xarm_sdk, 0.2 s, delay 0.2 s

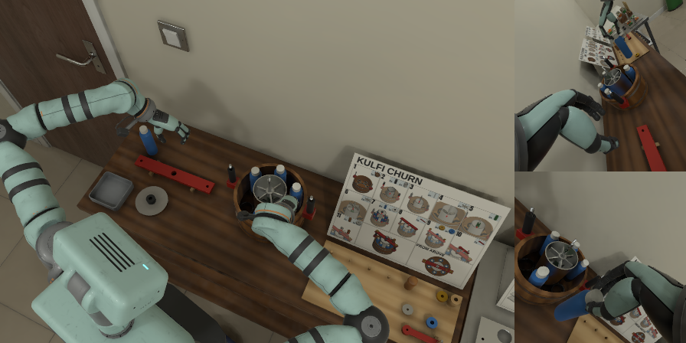R 476 -81 262, -1 0 -100, 99 14 -1, 18, tips 12 23 105, 17 54 105, 4 53 105. L 466 302 295, 0 -1 -100, -59 81 0, 40, tips 13 -13 105, 18 -65 105, 4 -65 105. Base. Camera 64 -359 1352, 38 33 -86, 61 -79 -4
right.set_servo_cartesian([475.9, -81.2, 261.7, -179.5, 0.0, 98.2])
right.set_gripper_position(186)
right.move_thumb(12.5, 23.5, 104.6)
right.move_index(17.4, 54.0, 105.3)
right.move_middle(3.6, 53.4, 104.6)
left.set_servo_cartesian([465.9, 302.3, 294.5, -179.8, -0.3, -144.1])
left.set_gripper_position(420)
left.move_thumb(12.9, -12.8, 104.8)
left.move_index(18.1, -65.1, 105.1)
left.move_middle(3.8, -65.3, 105.1)
base.move(0.0, 0.0, 0.0)

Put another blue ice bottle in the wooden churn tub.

right.set_servo_cartesian([533.0, -40.3, 295.2, -179.7, 0.0, 93.5])
right.set_gripper_position(32)
right.move_thumb(14.5, 40.8, 99.2)
right.move_index(16.7, 41.3, 100.7)
right.move_middle(4.0, 48.6, 102.7)
left.set_servo_cartesian([465.8, 302.9, 294.4, -179.7, -0.3, -144.1])
left.set_gripper_position(422)
left.move_thumb(13.0, -12.6, 104.8)
left.move_middle(3.8, -65.4, 105.1)
